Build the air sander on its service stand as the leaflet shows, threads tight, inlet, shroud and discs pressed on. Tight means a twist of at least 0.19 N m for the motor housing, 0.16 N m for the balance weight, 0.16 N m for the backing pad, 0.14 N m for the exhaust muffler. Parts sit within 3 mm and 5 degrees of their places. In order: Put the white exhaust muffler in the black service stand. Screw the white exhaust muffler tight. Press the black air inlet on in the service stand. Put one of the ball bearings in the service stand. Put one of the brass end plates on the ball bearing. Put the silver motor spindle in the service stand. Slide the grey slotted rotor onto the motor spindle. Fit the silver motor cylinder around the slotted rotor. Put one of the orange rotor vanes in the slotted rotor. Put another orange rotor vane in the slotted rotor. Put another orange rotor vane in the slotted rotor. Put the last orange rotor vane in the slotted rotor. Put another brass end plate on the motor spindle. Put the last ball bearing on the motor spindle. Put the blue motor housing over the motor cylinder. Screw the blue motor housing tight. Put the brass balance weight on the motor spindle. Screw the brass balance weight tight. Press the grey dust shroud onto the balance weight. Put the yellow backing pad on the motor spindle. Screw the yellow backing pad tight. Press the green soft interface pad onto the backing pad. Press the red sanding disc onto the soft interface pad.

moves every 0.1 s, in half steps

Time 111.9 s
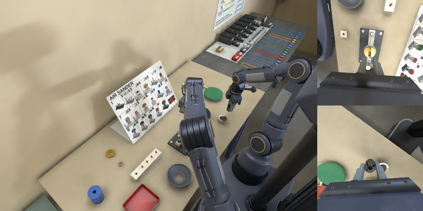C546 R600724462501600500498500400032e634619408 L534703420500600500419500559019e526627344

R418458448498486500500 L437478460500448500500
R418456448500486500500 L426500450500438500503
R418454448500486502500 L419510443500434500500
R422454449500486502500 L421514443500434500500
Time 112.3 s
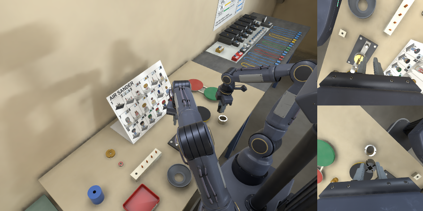C546 R582715451501600500508500400032e635618407 L519701411501600500402500519019e524624335

R424456448500486500500 L423514443500434500500
R424456446498486500500 L422514441500434500495
R421458443498486500500 L418514441500434500500
R421462445500486500500 L420514449500436500500
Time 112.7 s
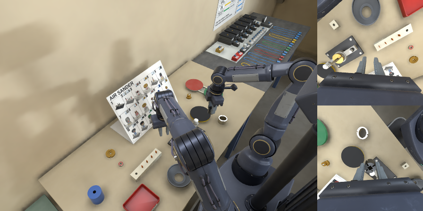C546 R565706440501600500519500402032e632618410 L502705399501600501405501470018e521622327

R420462447500486502500 L425512454498438500500
R420458447500486502500 L432510457498444500500
R420456447500486500500 L443508463500454500500
R420460449500488500500 L452508467500462502500
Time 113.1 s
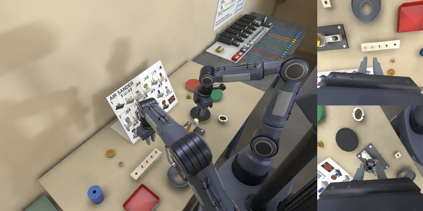C546 R548697429501600501529500404032e622619414 L487707391501600500425501434017e519622324

R434480457498490500500 L466506474500472502500
R452504467498492500500 L478502482500482500500
R474522481 L490500490
R492530493500498502500
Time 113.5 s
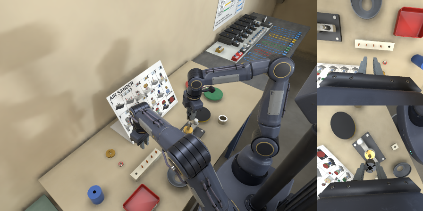C546 R536697422501600500534499406032e612620417 L481708387501600500436501423017e518623323

R502530498
R504520499
R502510500
hold
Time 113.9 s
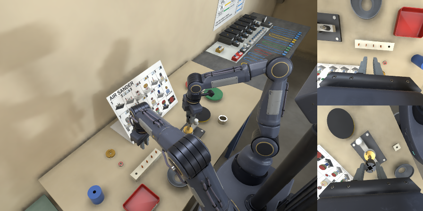C546 R536702422500600500535500406032e612620418 L481708387500600500435501424017e518623323

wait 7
L502498500
hold
hold
hold
hold
R502500500
R502504500
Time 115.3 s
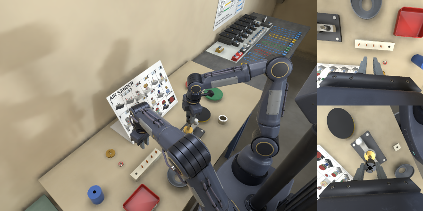C546 R536703422500600500535500406032e612620418 L481708387500600500435501424017e518623323

R502510500
R500510498
R500510498
R502508500
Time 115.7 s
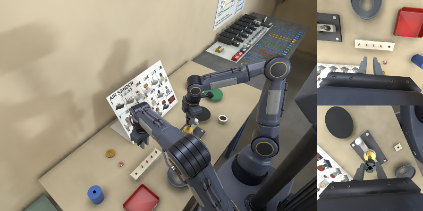C546 R536705422501600500535500406032e611621419 L481708387500600500435501424017e518623323

R502510500
R500510500
R500510500
R502510498
